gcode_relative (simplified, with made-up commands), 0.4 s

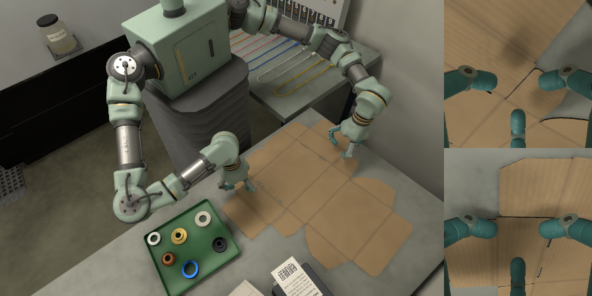R 377 -118 38, 7 13 -99, 45 88 15, 48, tips 0 -32 133, 28 16 133, -28 16 132. L 545 235 37, -8 -14 -99, 47 87 -16, 48, tips 0 32 133, 28 -16 133, -28 -16 133. Base. Camera 719 -405 869, -49 34 -80, 68 72 -12

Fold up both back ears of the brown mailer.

T1 G91 G1 X-0.1 Y-0.3 Z-0.2 A0.0 B0.0 C0.0 S48.3
T2 G91 G1 X-0.1 Y0.2 Z0.2 A-0.2 B0.0 C0.2 S48.2
